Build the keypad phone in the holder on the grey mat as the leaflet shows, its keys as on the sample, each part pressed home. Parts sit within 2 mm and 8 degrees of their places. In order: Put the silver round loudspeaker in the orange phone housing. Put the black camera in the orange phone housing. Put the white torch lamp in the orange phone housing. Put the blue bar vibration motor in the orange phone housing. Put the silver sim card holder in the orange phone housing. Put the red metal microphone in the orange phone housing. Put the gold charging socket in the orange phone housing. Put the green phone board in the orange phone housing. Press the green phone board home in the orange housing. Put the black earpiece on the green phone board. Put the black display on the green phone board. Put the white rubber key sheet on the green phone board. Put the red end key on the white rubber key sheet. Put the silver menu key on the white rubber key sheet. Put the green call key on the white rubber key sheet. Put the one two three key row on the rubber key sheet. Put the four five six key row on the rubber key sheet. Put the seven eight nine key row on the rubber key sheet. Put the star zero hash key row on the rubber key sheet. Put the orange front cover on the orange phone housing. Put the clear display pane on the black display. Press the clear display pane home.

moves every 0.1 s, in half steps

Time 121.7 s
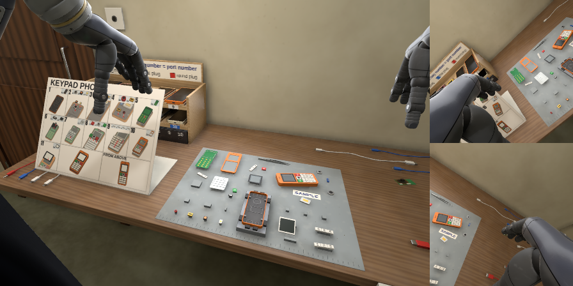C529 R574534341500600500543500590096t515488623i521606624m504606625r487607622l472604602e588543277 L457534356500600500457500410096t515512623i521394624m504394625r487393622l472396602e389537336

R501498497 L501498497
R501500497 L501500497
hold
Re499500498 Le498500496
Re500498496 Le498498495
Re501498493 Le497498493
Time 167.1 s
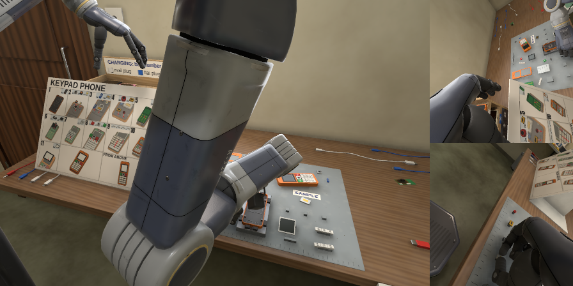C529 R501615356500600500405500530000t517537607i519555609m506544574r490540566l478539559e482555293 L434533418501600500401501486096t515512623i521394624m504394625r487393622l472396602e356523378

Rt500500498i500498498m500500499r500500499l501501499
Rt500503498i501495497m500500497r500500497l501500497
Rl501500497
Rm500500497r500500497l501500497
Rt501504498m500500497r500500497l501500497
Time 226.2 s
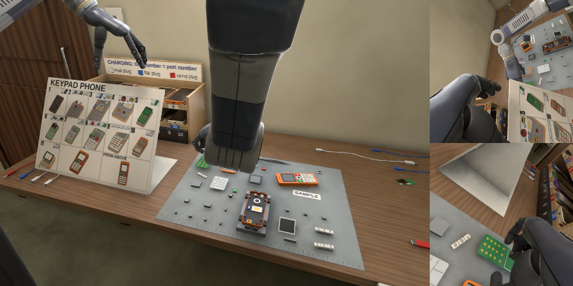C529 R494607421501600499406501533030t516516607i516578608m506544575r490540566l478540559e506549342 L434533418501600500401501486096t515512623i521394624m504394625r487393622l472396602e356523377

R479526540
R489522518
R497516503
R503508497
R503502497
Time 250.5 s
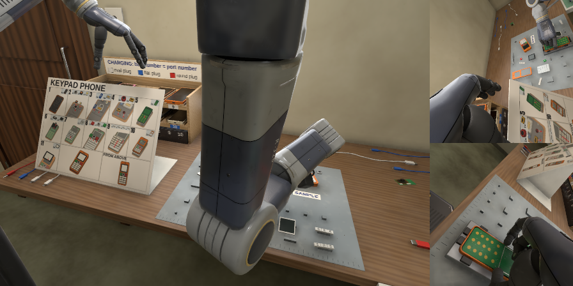C529 R524611366500600500404500530024t517521606i517576608m506545565r490542558l478541552e503559304 L434533418501600500401501486096t515512623i521394624m504394625r487393622l472396602e356523378

hold
hold
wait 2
Rt500502500i500498500
Rt501500500i500499500
Rt498498500i500502500
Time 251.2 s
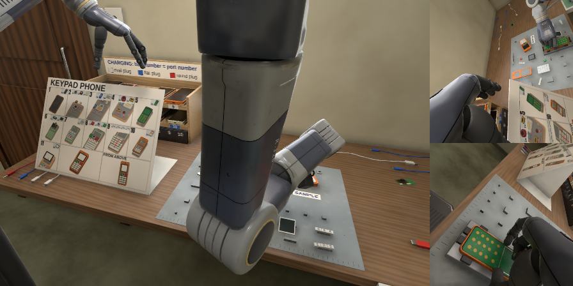C529 R525611366500600500404500530024t517521606i516576608m506545565r490542558l478541552e503559304 L434533418501600500401501486096t515512623i521394624m504394625r487393622l472396602e356523378

Rt498498500
Rt500498500
Rt501498500m500499502r500500502l500500501
R499494499
R499484499
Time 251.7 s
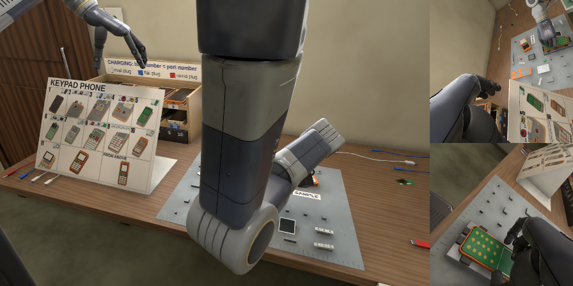C529 R524610366500600500404500530028t517518606i517578608m506544566r490542559l478541553e503559304 L434533418501600500401501486096t515512623i521394624m504394625r487393622l472396602e356523378

R504472496499500496500t499494508i499507510m500500504r500500502l500500502
R515464492498500491500t499489515i499512518m500500506r500500503l501497503
R528468486498500491500t498479517i499517516m500500506r499501503l501498504
R542480479t498484511m500500504r499500503l500500503
R545494479t500490504i500507501m500500502r500500502l500500503
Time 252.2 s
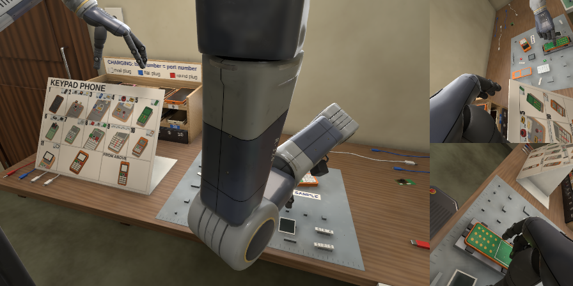C529 R532603362505600499405505530057t514497625i515596626m506543573r490542563l478540557e503559305 L434533418501600500401501486096t515512623i521394624m504394625r487393622l472396602e356523378

R534500484t500496500r500500502
R520500490m500500501r500500501l501499502
Rr500499501
Rr500499501
hold
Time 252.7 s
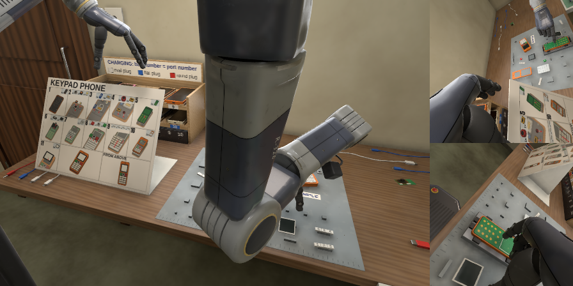C529 R535603361505600499405505530061t515495625i515598625m506543574r490541565l479539559e504559308 L434533418501600500401501486096t515512623i521394624m504394625r487393622l472396602e356523378

Rr500499501
R501506499
R503514497
R504516496
R503516497
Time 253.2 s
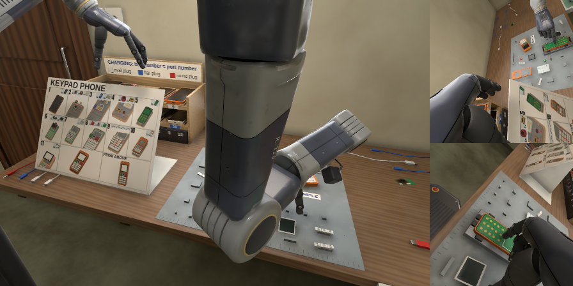C529 R536606361505600498405505530061t515495624i515598625m506543574r490540566l479539559e504559308 L434533418501600500401501486096t515512623i521394624m504394625r487393622l472396602e356523378

R501512499
hold
R500496497
R500480497
R499474499
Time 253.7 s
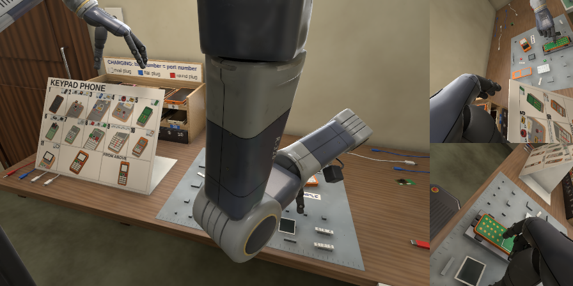C529 R536604361505600499405505530061t515495624i515599625m506543574r490540566l479539559e505559308 L434533418501600499401501486096t515512623i521394624m504394625r487393622l472396602e356523378

R499484499
hold
hold
hold
R487494509t500508500i500491500
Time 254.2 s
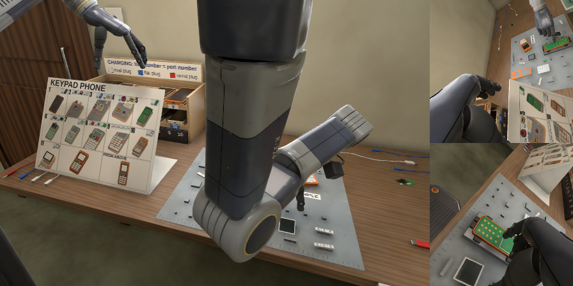C529 R536603361505600498405505530061t515495625i515598625m506543574r490540566l479539559e505559308 L434533418501600500401501486096t515512623i521394624m504394625r487393622l472396602e356523378

R468490521500500497500t500511497i500488495
R450492534499500496500t500511494i500489493
R436498543499500496500t500510488i501489483
R431504545499500496500t501510485i501490486
R432510544499500496500t501512487i501490490
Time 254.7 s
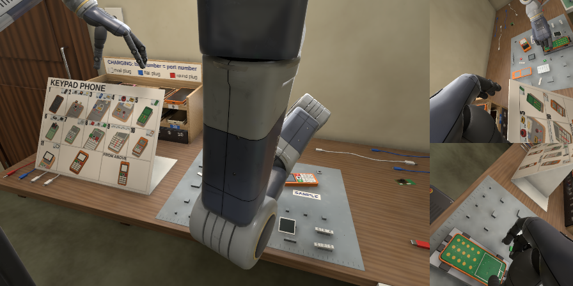C529 R520603372509600497405510529032t516514611i516577609m506543574r490540566l479539559e504559305 L434533418501600500401501486096t515512623i521394624m504394625r487393622l472396602e356523378

R435518544499500496500t501513493i501490497
R441526542500500494500t501510497i501488499
R456532528t501510499i501489500
R474534515500500497500i501495500
R488528505t501505500i501497500
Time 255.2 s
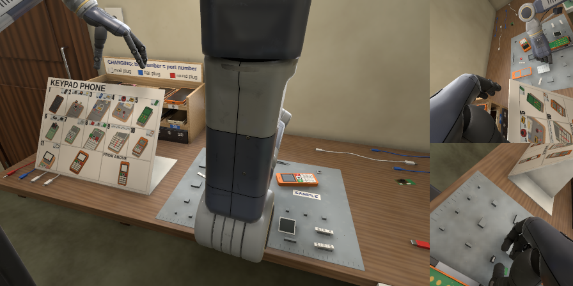C529 R508611380513599495405514529010t517529606i518564608m506543574r490540566l479539559e504559306 L434533418501600500401501486096t515512623i521394624m504394625r487393622l472396602e356523378

R497518500t500501500i500499500
R502508496t500498499i501494498m500500499r500500499l500500499
R502502496t500499500i500499500m499500500r500501500l500500501
Rt500502499i500497499m499500500r500500499l500501500
Rt501508498i501495498m500500498r500500498l500501498
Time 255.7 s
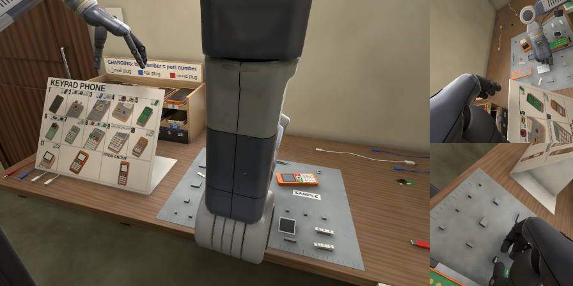C529 R508612380513599496405514529007t517530606i518561607m506543574r490540566l479539559e504559306 L434533418501600500401501486096t515512623i521394624m504394625r487393622l472396602e356523378

R501500499t500501500i499500500m501500500r500499500l501500500
R504508499t500500501i499503501r500500501l500499501
R506516500m500500502
R504514499
R501508499
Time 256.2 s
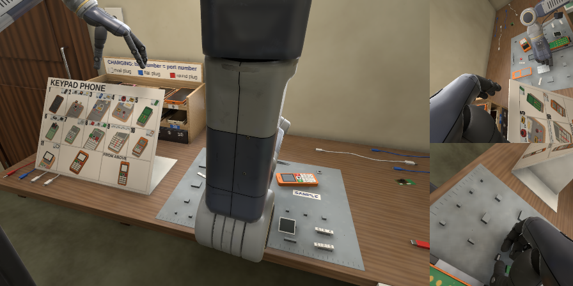C529 R509615381513599496405514529007t517531606i518563607m506543574r490540566l478539560e504559307 L434533418501600500401501486096t515512623i521394624m504394625r487393622l472396602e356523378

R500504497
hold
hold
R499500496
hold
R497500497
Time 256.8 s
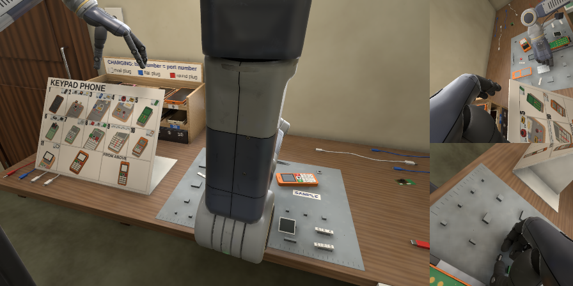C529 R508616380513599496405514529007t517531606i518563607m506543574r490540566l478539560e504559306 L434533418501600500401501486096t515512623i521394624m504394625r487393622l472396602e356523378

hold
R500500497
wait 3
Rt500505500i500495500
hold
Ri501495500
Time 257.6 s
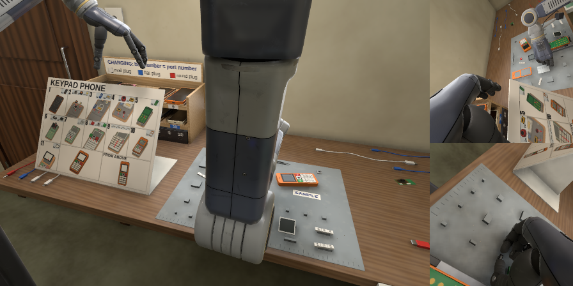C529 R508616380513599496405514529002t517535606i518559608m506543574r490540566l478539560e504559306 L434533418501600500401501486096t515512623i521394624m504394625r487393622l472396602e356523378

Ri501495500
Rt500498500i500499500
Rt500500498i500498498m500500498r500500498l501501498
R501500499t500501498i500498498m500500497r500500497
Rt501503498i501496498m500500497l501500497
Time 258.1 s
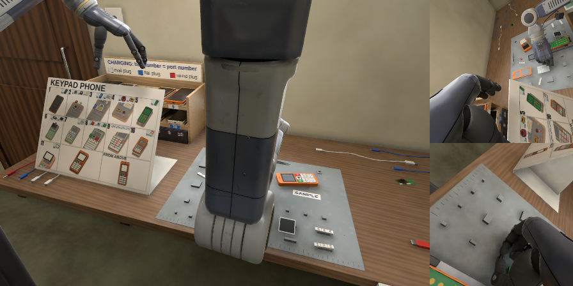C529 R508616380513599496405514529001t517534606i519557607m506543573r490540565l479539558e504559306 L434533418501600500401501486096t515512623i521394624m504394625r487393622l472396602e356523378

Rm500500497r500500497l500500497
Rm500500497r500500497
Rt500504499i500498500m500500497l500500498
R500496497m500500497r500500497l501501498
R500488497i500498500m500500497l501501498
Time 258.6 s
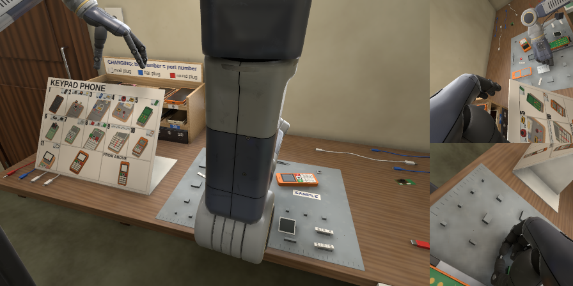C529 R508616380513599496405514529000t518535606i519556607m506543568r490540561l479540555e504559306 L434533418501600500401501486096t515512623i521394624m504394625r487393622l472396602e356523378

R502476496501500501500
R506466495501500504500t500505497i500497499m500501498r500501498l500501498
R523460493501500507500
R544456493504500510500
R561466491504500510500m500500499r499502499
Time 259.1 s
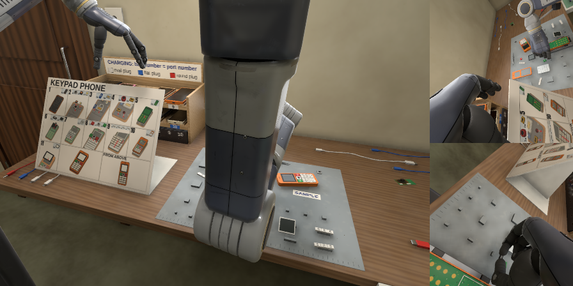C529 R513606379508600498405509529000t517535607i519556607m506544565r490541558l479541552e505559307 L434533418501600500401501486096t515512623i521394624m504394625r487393622l472396602e356523378

R570484489504500510500
R564502488502500509500
R547516490502502509500
R526522493
R510520496500500503500
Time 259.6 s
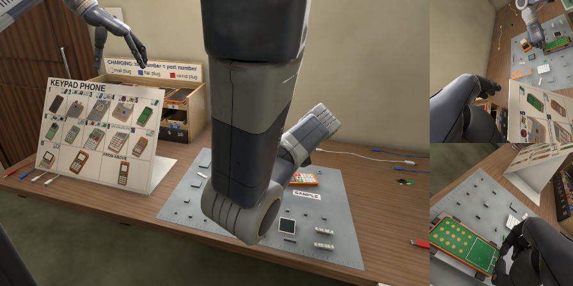C529 R527607377500600500405500530000t517535607i519556607m506544565r490542557l479541552e507559314 L434533418501600500401501486096t515512623i521394624m504394625r487393622l472396602e356523378

R503512497
hold
R499500499500500497500
R499500499
hold
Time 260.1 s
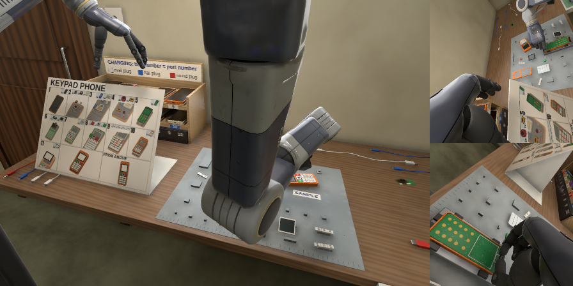C529 R527609377500600500405500530000t517535607i519556607m506544565r490542557l479541552e507559314 L434533418501600500401501486096t515512623i521394624m504394625r487393622l472396602e356523378

R499504499500498500500
R497510497500494500500
R497510497500494500500
R499506499
hold
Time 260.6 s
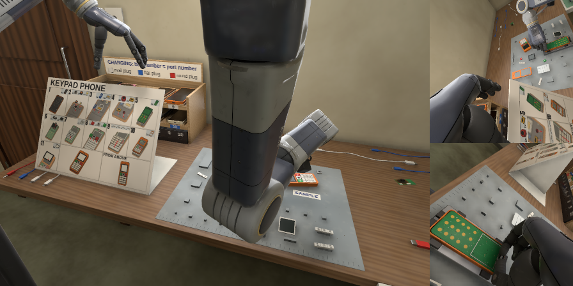C529 R527611377500600500404501527000t517535607i519556607m506544565r490542557l479541552e507559314 L434533418501600500401501486096t515512623i521394624m504394625r487393622l472396602e356523378

hold
hold
Rt500503499i500499500
Rt499500500i500499500
Rt500498500i500502500
Rt500497501i499503500
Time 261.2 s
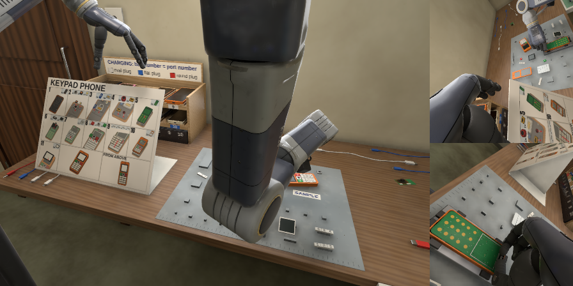C529 R527611377500600500404500527002t517534607i519556607m506544565r490542557l479541552e507559314 L434533418501600500401501486096t515512623i521394624m504394625r487393622l472396602e356523378

Rt501497501i500503500
Rt500499500i499503500m500500503r500500502l500499502
R500494497i500502500
R501484499
R506472498499500499500t500493500i499508500m500499503r500498503l500500502
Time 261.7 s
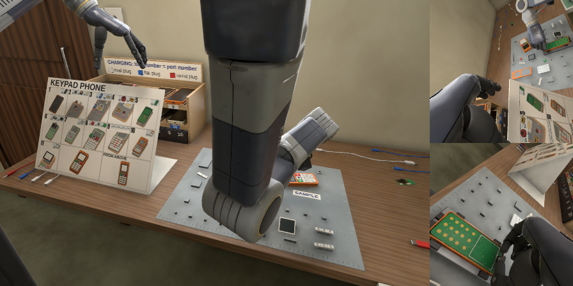C529 R527609377501600500404501527005t517532607i518560607m506544567r490542559l478540554e507559314 L434533418501600500401501486096t515512623i521394624m504394625r487393622l472396602e356523378

R519462494499500493500t499486501i498517500m500499505r500498504
R533466489498500491500t498482506i497524510m500500505r500499504
R549480483t499483514i498523518m500500504r500500504l500500502
R551494482t500476516i499523516r500500502
R538500485t501480511r500500502
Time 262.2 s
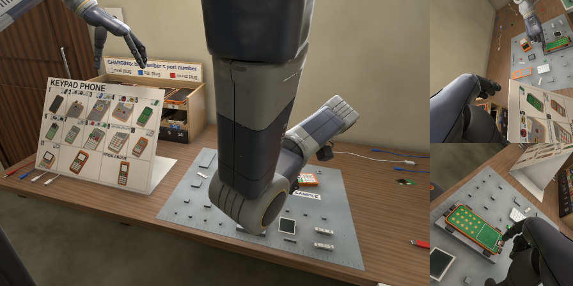C529 R538603374505600499404505527051t516503623i515596626m506543573r490540565l478540557e510558317 L434533418501600500401501486096t515512623i521394624m504394625r487393622l472396602e356523378

R522500491t500488504i500506501m500500501l501500502
Rt499496500r500500501e499498511
Rt499499500
R499498499i500502499l500499501
hold
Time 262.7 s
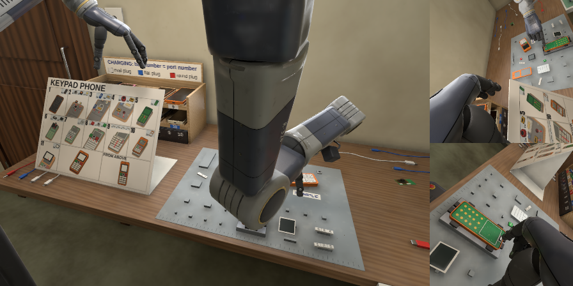C529 R539603373505600498404505527059t515495625i515595627m506543574r490540566l478540559e510558319 L434533418501600500401501486096t515512623i521394624m504394625r487393622l472396602e356523378

R501502499
R501510499
R500514497l501500500
R500512497
R500508497
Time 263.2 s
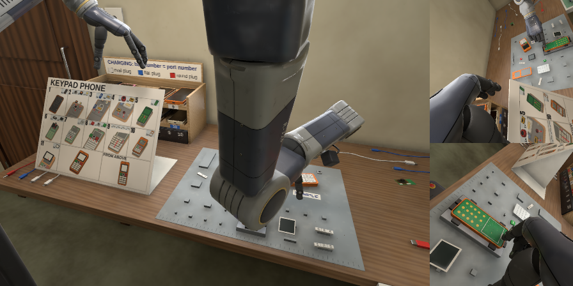C529 R540606373505600498404505527059t515495625i515595627m506543574r490540566l479539559e510558319 L434533418501600500401501486096t515512623i521394624m504394625r487393622l472396602e356523378

hold
R503502497i500505498
Ri500506498
R504500499i500506497
R501496499i500506497
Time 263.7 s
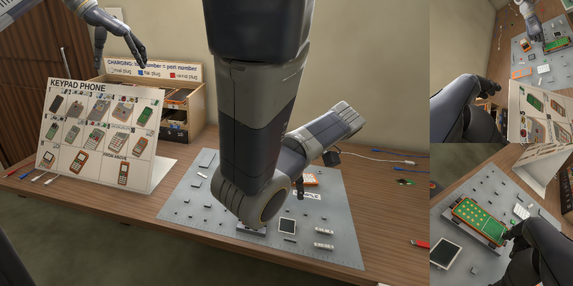C529 R540606373504600498404505527060t515495625i515597626m506543574r490540566l479539559e510557319 L434533418501600500401501486096t515512623i521394624m504394625r487393622l472396602e356523378

R500488497i500507496
R499478496
R500480497i500501499
R499490499i500498501
hold
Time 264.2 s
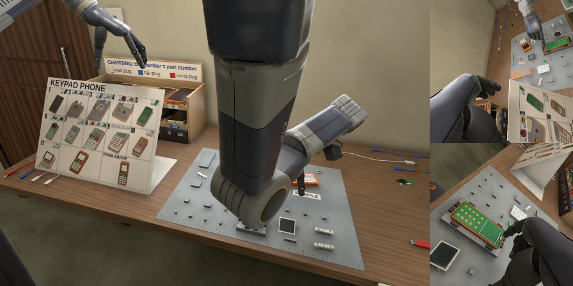C529 R540602373505600498404505527062t515495625i515601625m506543574r490540566l479539559e510557319 L434533418501600500401501486096t515512623i521394624m504394625r487393622l472396602e356523378

hold
hold
R499512499
R496522498
R496518498
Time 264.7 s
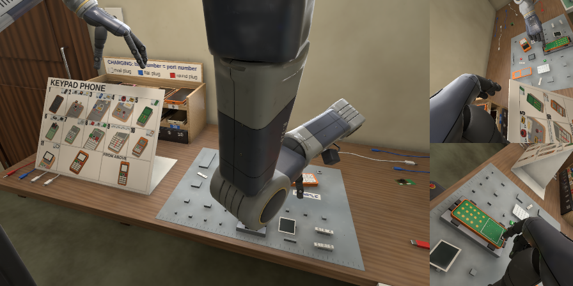C529 R540605373505600498404505527061t515495625i515599625m506543574r490540566l479539559e510558319 L434533418501600500401501486096t515512623i521394624m504394625r487393622l472396602e356523378

R499510499
R501504499
R503502497
R504500496i500499501
R504500496
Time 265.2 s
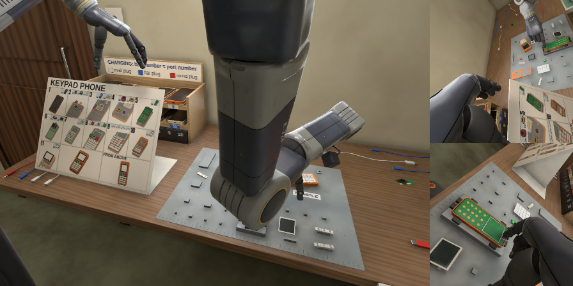C529 R540606373505600498404505527062t515495625i515601625m506543574r490540566l479539559e510558319 L434533418501600500401501486096t515512623i521394624m504394625r487393622l472396602e356523378

R503496497i500498501
R500490497
R499480499i500497500
R499474499i500499500
R500482497i500501500
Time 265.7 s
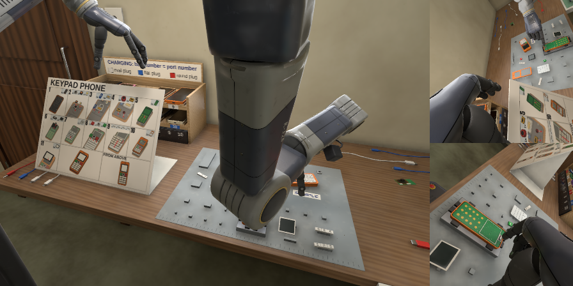C529 R540602373505600498404505527060t515495625i515597626m506543574r490540566l479539559e510558319 L434533418501600500401501486096t515512623i521394624m504394625r487393622l472396602e356523378

hold
hold
hold
R513498475
R526496451
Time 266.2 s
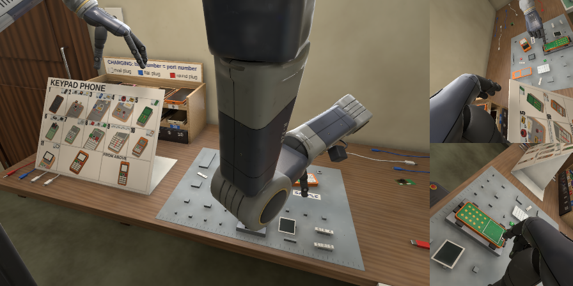C529 R542602369505600498404505527061t515495625i515599626m506543574r490540566l479539559e510558319 L434533418501600499401501486096t515512623i521394624m504394625r487393622l472396602e356523378

R534502433
R539508423
R540516425e507502478
R537522436e513502478
R524526455e508502485
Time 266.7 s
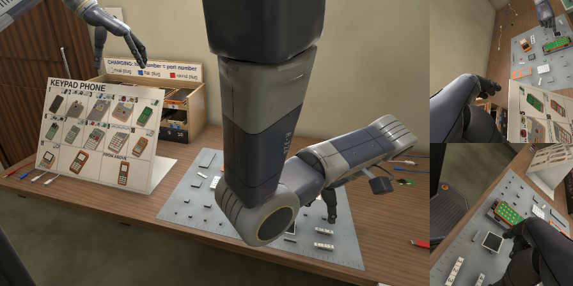C529 R552606351504600499404505527061t515495625i515599626m506543574r490540566l479539559e512558313 L434533417501600500401501486096t515512623i521394624m504394625r487393622l472396602e356523378

R513526475
R505514490
R500504497
hold
hold
R499500499498500491500
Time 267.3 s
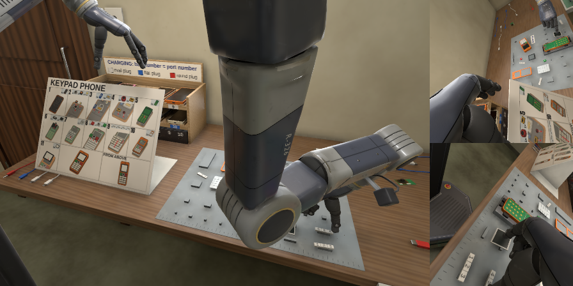C529 R553608349505600498404505527061t515495625i515599626m506543574r490540566l479539559e512559312 L434533418501600500401501486096t515512623i521394624m504394625r487393622l472396602e356523378

R497502500497500484500
R497504500498500489500
R500506500499500496500
R504504499
R509502498
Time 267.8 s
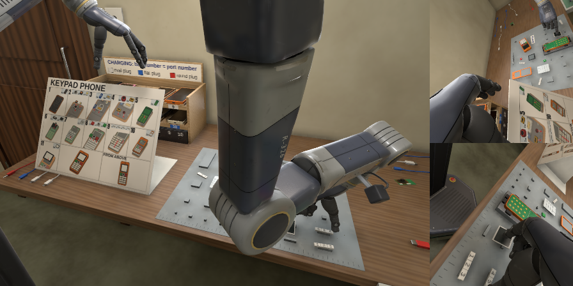C529 R553609349512599496404513526061t515495625i515599626m506543574r490540566l479539559e510559310 L434533418501600500401501486096t515512623i521394624m504394625r487393622l472396602e356523378

R512502495i500499500
R513502494i500498500
R513502494i500496500
R512500495
R507496496i500495501
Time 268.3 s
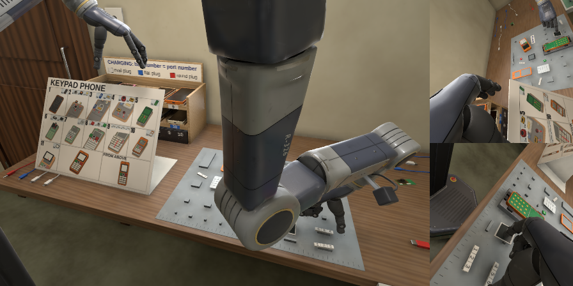C529 R556609349512599496404512526062t515495625i515601625m506543574r490540566l479539559e512559312 L434533418501600500401501486096t515512623i521394624m504394625r487393622l472396602e356523378

R503492497i500496501
R500478497
R500470497i500501500
R500478497
hold
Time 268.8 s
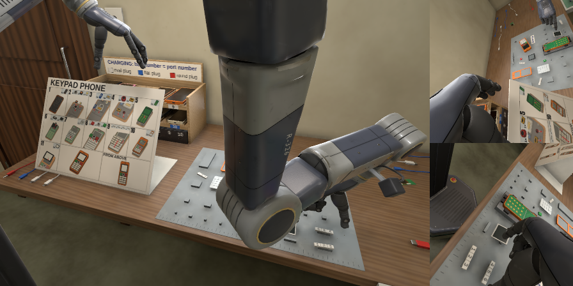C529 R557605348513599496404513527061t515495625i515598625m506543574r490540566l479539559e512559312 L434533418501600500401501486096t515512623i521394624m504394625r487393622l472396602e356523378

hold
hold
R478500506498504494500
R457500512497506487500
R451502514498504486500
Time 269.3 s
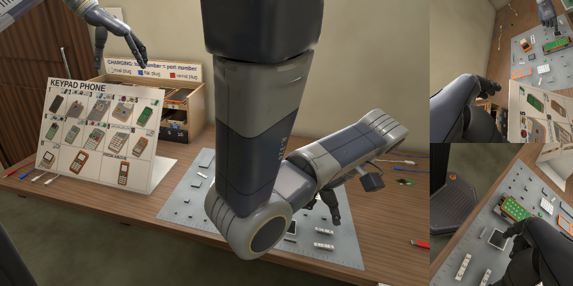C529 R551605350518598494406519529061t515495625i515599625m506543574r490540566l479539559e508559309 L434533418501600500401501486096t515512623i521394624m504394625r487393622l472396602e356523378

R455508513498502489500
R473514508499500493500
R490516504
R499510499500500500500
hold
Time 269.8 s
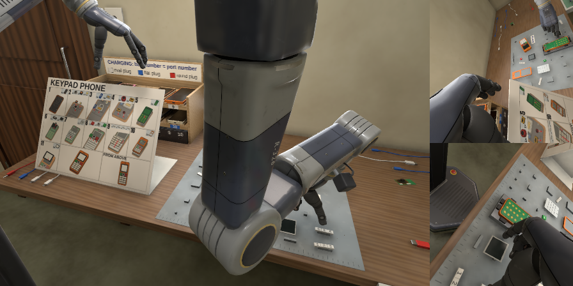C529 R546608352523597493407524529061t515495625i515599625m506543574r490540566l479539559e503559304 L434533418501600500401501486096t515512623i521394624m504394625r487393622l472396602e356523378

hold
hold
R497504497
R496510496
R497510497
R500508497
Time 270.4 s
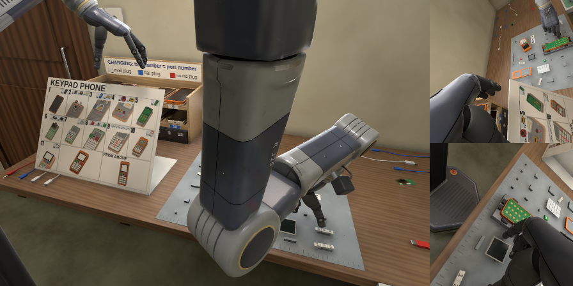C529 R546609352523597493407524529061t515495625i515599625m506543574r490540566l479539559e503559303 L434533418501600500401501486096t515512623i521394624m504394625r487393622l472396602e356523378

R504506496
R509502495
R512500495
R512500495
R510498494
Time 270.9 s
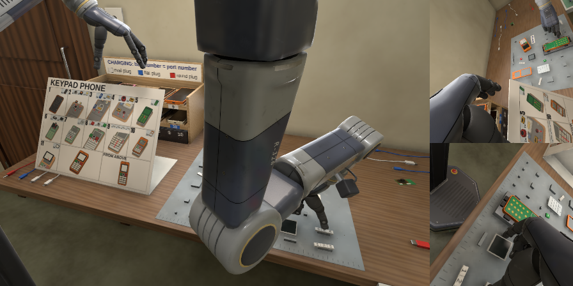C529 R548610351523597493407524529061t515495625i515599625m506543574r490540566l479539559e504559304 L434533418501600500401501486096t515512623i521394624m504394625r487393622l472396602e356523378

R509498495
R509500495
R507500496
R501496499
R499492499
